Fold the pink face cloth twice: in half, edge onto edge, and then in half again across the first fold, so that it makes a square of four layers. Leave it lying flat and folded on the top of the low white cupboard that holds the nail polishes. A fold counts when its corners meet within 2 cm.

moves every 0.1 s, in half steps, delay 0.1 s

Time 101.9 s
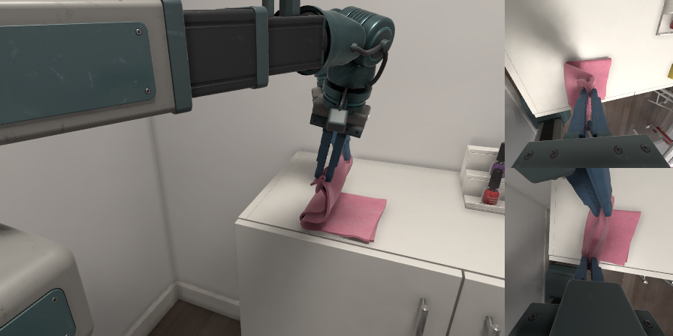C524 R530568391491596526590519460007e515507360 L543568410512596474589478461008e513507415

R483496506 L482496505
R487496505 L487496505
R490496503 L490496503
hold
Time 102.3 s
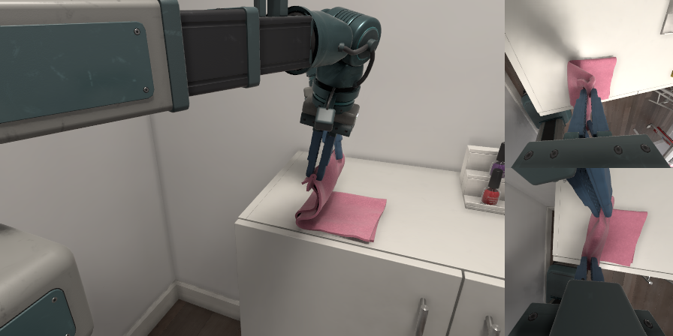C524 R526568393491596525590519460007e512507361 L540568412512596474589478461008e510507416

hold
hold
R496496500 L498496501
R492496502 L496496502
R492496502 L495496503
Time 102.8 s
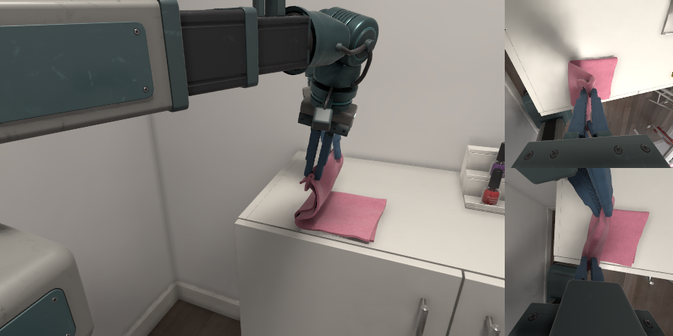C524 R525568393491596526590519460007e512507361 L539568412512596474589478461008e509507416

R492496502 L494496501
L496496500500500500500
hold
hold
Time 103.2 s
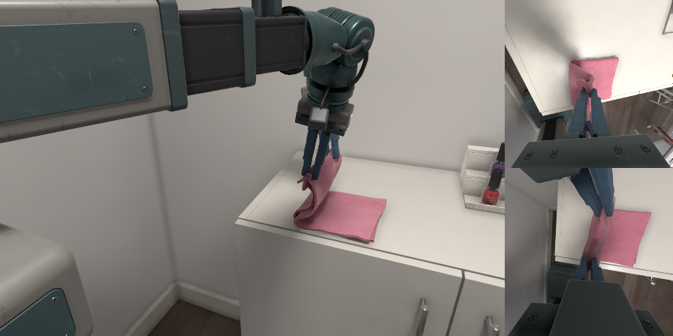C524 R525568394491596526590519460007e511507362 L539568413512596474589478461008e509507416

hold
R497502499 L499500498
R497514499e499518503 L499514498e500518500
R498530501e499534503 L497530499e500534500
R498542501e500542504 L497542499e501542497
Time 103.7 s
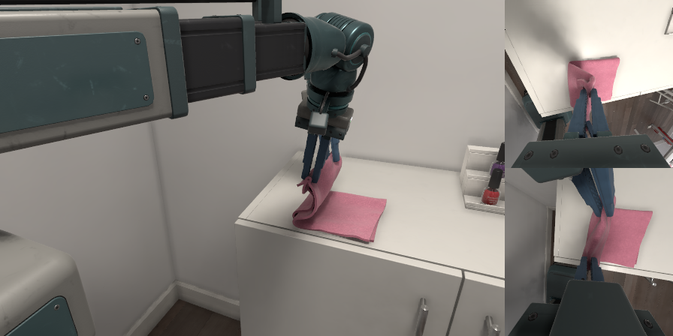C524 R525571394491596526590519460007e511509362 L539570412512596475589478461008e509509416

R497546499e499544503 L497546499e501544497
R496542497e498544501 L497542499e500544500
R497530499e499534498 L497530499e499534503
R497512499
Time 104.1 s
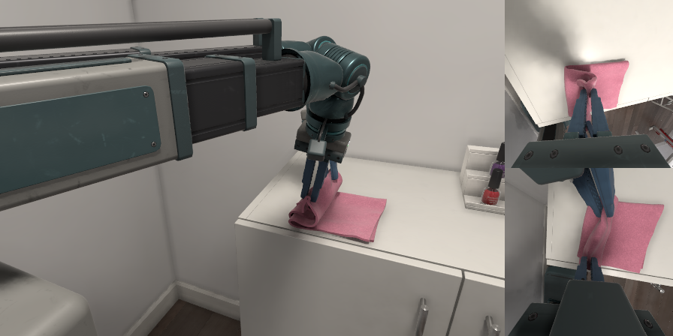C524 R525581394491596525590519460007e511519362 L539580412512596475589479460008e509519416

hold
hold
hold
hold
R501498497 L502496499
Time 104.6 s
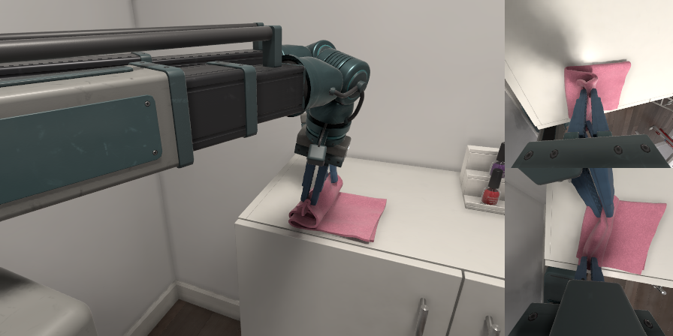C524 R525581394491596526590519460007e511521362 L539581412512596475589478461008e509521416

R504498495 L504496498
R508498494 L506496495
R512496492 L508496494
R513496491 L510496493
